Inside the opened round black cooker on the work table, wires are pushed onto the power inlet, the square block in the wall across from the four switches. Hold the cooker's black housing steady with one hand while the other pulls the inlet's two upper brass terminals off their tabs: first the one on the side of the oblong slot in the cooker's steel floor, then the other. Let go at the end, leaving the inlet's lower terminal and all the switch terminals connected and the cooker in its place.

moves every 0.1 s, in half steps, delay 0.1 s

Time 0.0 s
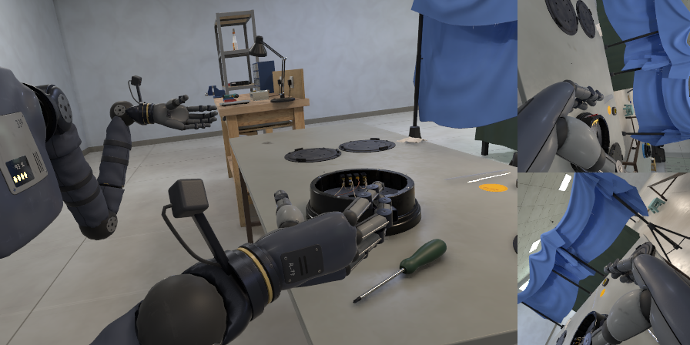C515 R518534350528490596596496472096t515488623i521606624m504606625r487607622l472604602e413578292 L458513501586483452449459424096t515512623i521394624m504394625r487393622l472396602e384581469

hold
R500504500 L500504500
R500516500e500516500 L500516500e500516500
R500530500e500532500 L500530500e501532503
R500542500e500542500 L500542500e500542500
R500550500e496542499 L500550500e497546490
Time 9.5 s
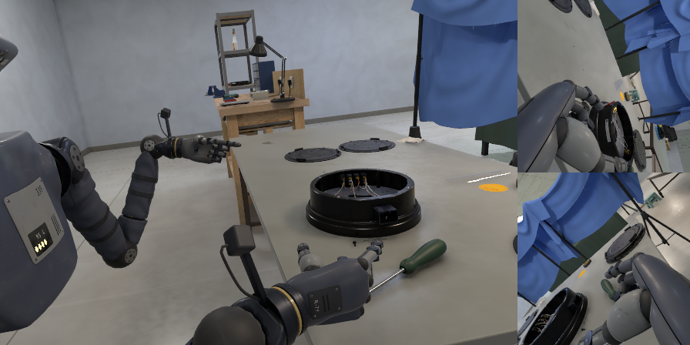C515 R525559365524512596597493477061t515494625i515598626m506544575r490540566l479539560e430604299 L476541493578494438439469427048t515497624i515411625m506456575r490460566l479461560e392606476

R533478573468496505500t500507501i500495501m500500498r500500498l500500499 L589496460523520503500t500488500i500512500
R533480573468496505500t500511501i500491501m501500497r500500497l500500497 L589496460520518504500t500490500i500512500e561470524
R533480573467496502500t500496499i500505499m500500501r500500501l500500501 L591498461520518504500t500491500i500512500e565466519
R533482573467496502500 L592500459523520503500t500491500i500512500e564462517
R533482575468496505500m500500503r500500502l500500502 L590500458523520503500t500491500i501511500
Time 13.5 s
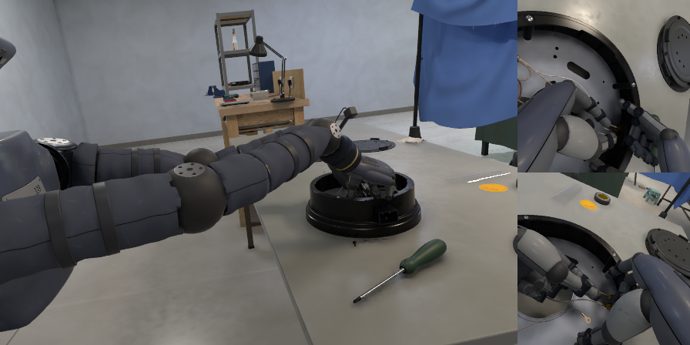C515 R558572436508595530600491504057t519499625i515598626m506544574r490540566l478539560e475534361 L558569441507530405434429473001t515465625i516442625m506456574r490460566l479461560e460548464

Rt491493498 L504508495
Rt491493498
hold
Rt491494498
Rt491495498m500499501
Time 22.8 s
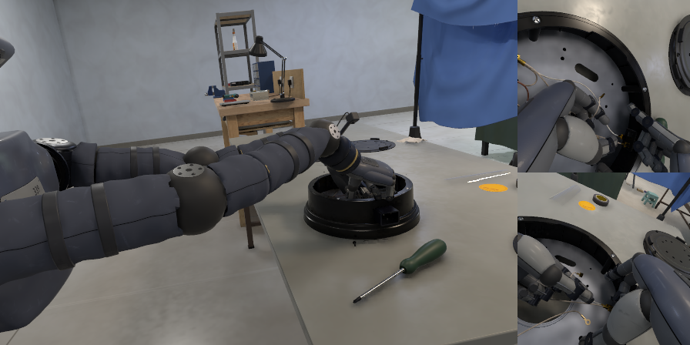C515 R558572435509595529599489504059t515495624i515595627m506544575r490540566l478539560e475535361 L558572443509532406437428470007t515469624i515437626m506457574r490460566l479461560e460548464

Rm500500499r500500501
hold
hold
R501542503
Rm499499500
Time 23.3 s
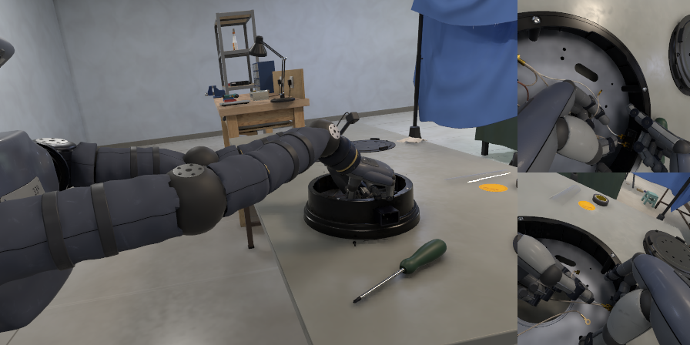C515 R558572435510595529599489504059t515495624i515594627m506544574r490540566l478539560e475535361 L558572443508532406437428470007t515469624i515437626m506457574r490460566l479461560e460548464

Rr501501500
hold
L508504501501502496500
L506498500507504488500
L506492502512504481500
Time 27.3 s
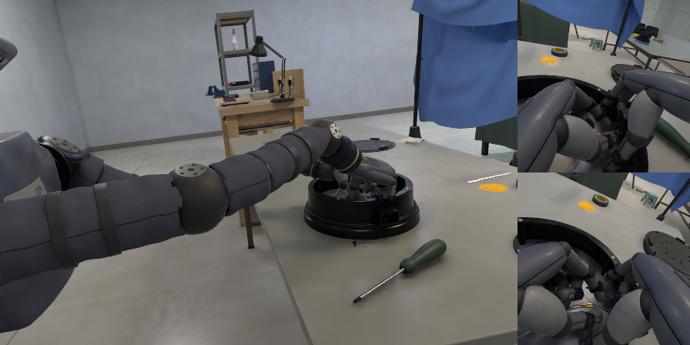C515 R559572436510595529599489504059t515495624i515594627m506544574r490540567l478539560e475535361 L555569437531557424405519476001t515465624i516441625m506456574r490460566l478461559e444580469

R496548499506502511500e501512496
R501550498r500499498
hold
Rr501499498
Rr501499498
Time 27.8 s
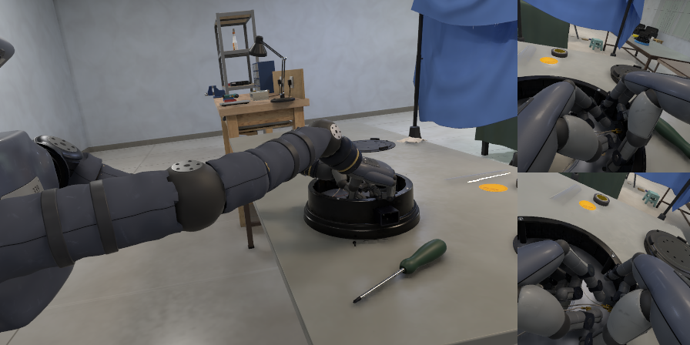C515 R558572435509595529599489504059t515495624i515594627m506544574r489541566l478539560e475534361 L555569437531557424405520476001t515465624i516441625m506456574r490460566l478461559e444580469

hold
L506504500
R498548499r501498498
hold
hold
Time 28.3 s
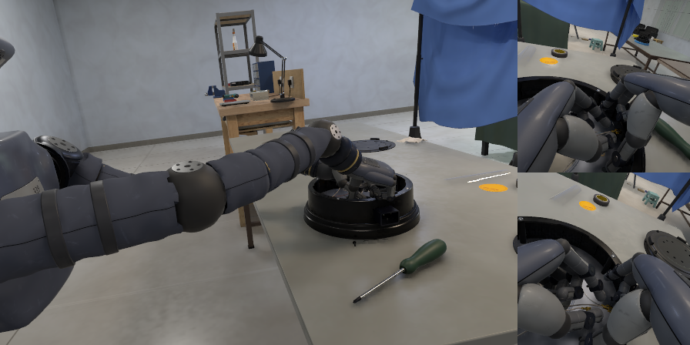C515 R558572435509595529599489505059t515495624i515594627m506544574r489541566l478539560e475534361 L555569437531557424405520476001t515465624i516441625m506456574r490460566l478461559e444580469

Rr502498498
hold
L507508498
L506512496
L507514494
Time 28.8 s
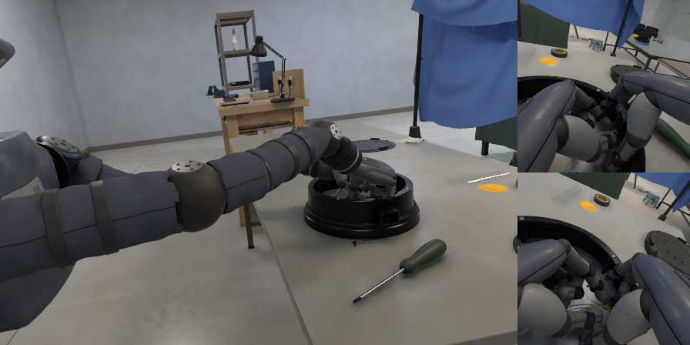C515 R558572435509595529599489505059t515495624i515594627m506544574r490540567l478539560e475534361 L555569437531557424405520476001t515465624i516441625m506456574r490460566l478461559e444580469

Rr501499497 L507514492
L509512493
L509510495
hold
hold
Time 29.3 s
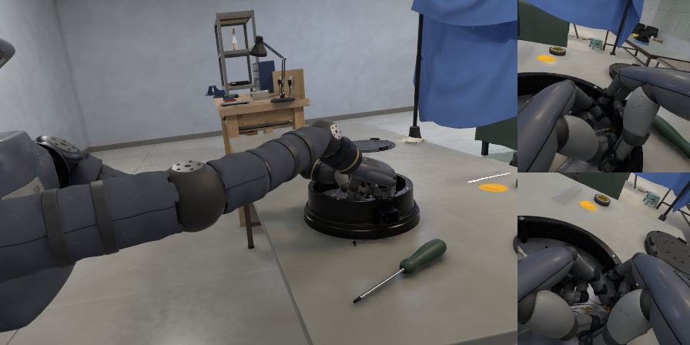C515 R558572435509595529599489505059t515495624i515594627m506544574r490540567l478539560e475534361 L556571435531557424405519476001t515465624i516441625m506456574r490460566l478461559e444580468

Lt499496500i500504500
L507506498
Li501505500
L506506496t500497500i500505500
Lt500497501i500500499
Rr502499497 Lt500497500i500500499
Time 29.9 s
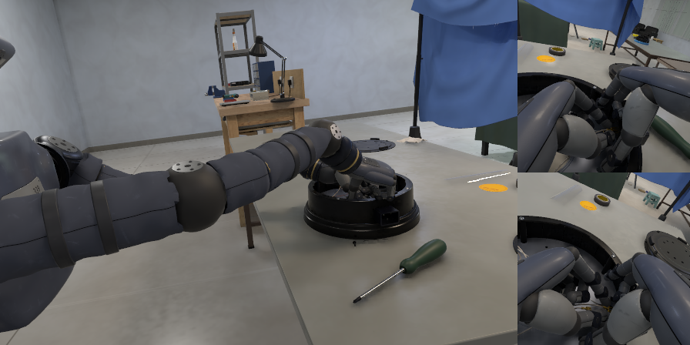C515 R558572435509595529599489505059t515495624i515594627m506544574r490540567l478539560e475534361 L556570435531557424405520476000t515462624i516445626m506456574r490460566l478461559e444580468

Lt502490496i503515495m500500499r500500499
Lt503478489i505527488m500500497r500500497l501499498
Lt505468482i507537480
R498548499 Lt504469483i507536479m500500497r500500497l501499497
Rr501499496 Lm500500497r500500497
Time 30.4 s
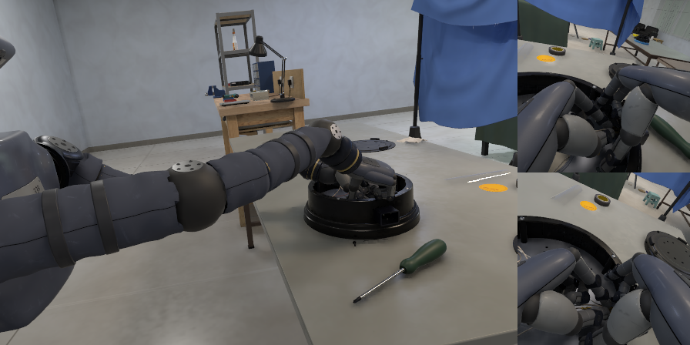C515 R558572435509595529599489505059t515495624i515594627m506544574r490540566l478539560e475534361 L556571435531557424405519476000t516458623i517447626m506456571r491460563l479460557e444580468

Lm500500497l500500498
Lm500500497r500500497l500500498
L504506506
Rm501500500 L504506510m500500497r499500497l500500498
Rr501498497 L502506516
R499548497 L503504520m500500497r500499498l500499498
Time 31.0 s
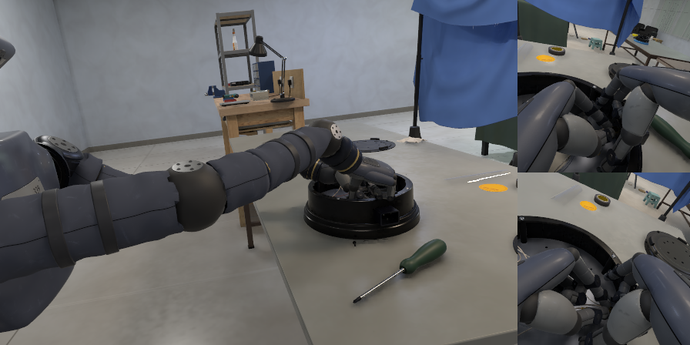C515 R558572435509595529599489505059t515495624i515594627m506544574r490541566l478539560e475534361 L556571435531557424405519476000t516458623i516447626m506456566r490460559l479460554e444580468

R500548496r501498498 L503504525
L502504529
L500504532m500499498r499499499l500499499
R498548499 L501508524t504474486i507532481
Rm499500500r500500499 L502506527r499499499l500499499
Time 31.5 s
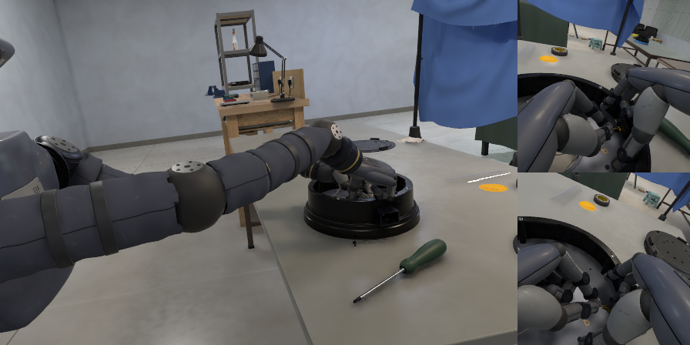C515 R558572435509595530599489505059t515495624i515594627m507544574r491539565l478539560e475534360 L555570438531557424405519476000t516454622i517449625m506456563r490459557l478459552e444580469

L504506527
R499548502 L503506529t502483491i504524487m500500503r500500501l501501501
R499548504m500499500 L503508529t500500499i501505496m500501506r500501504l501502505
Rr501500500 L505510521t500513502i498491500m500501510r500502508l501502507
Rm500499501 L507510505t500514503i498490500m500501508r500501505
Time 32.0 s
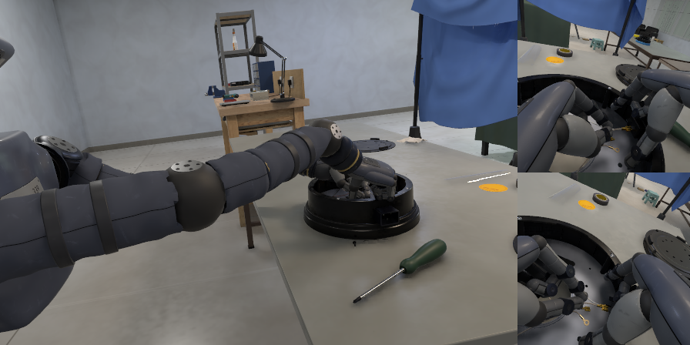C515 R558572435509595529599490504059t515495624i515594627m506543574r490540565l478539560e475534361 L554571443531557424405520476000t515456622i517447625m506456567r490459559l479460554e443580471

Rr500500501 L506508502m500501504r500500503l500501504
R499548504 L506508502m500500502r500500502
Rm500501500
Lm500500501r500500502
Lr500500502
hold
Rr501500501 L507506498
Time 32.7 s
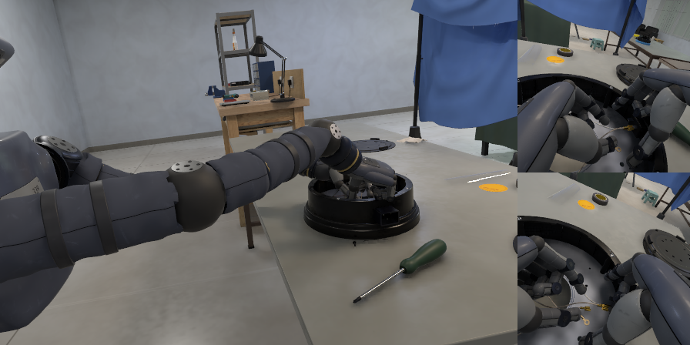C515 R558572435509595529599490504059t515495624i515595627m506544575r490540565l478539560e475534361 L554571443531557424405520476007t515469625i515438625m506457574r490460566l478461559e443580471

L508504490
L508502484t500496499i500503499
Rr501499502 L510504480t502486496i502512496m500500498r500500498l500500499
L510508480t501495499i501503499m499500500r500500499l501500500
L508510484t502487496i502511496m500500498r500500498l501500499
